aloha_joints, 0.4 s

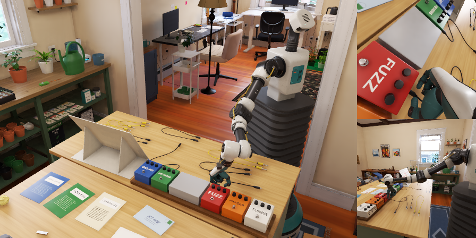R joints 27 49 50 31 -95 118, 357 -671 47, 34 23 -91, -77 -49 -41, 12, tips 18 28 107, 18 66 108, 7 43 74, -10 40 66, -22 39 59. Torso joints 430. Base. Camera 1301 -1359 1051, -79 38 -48, 43 90 0
[0.475, 0.857, 0.878, 0.548, -1.662, 2.063, 0.12, 0.018, 0.028, 0.107, 0.018, 0.066, 0.108, 0.007, 0.043, 0.074, -0.010, 0.040, 0.066, -0.022, 0.039, 0.059, 0.430, 0.000, 0.000, 0.000]

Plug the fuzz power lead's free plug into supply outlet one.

[0.280, 0.914, 1.207, 0.594, -1.753, 2.050, 0.12, 0.018, 0.027, 0.107, 0.017, 0.066, 0.108, 0.007, 0.043, 0.074, -0.010, 0.040, 0.066, -0.022, 0.039, 0.059, 0.430, 0.000, 0.000, 0.000]
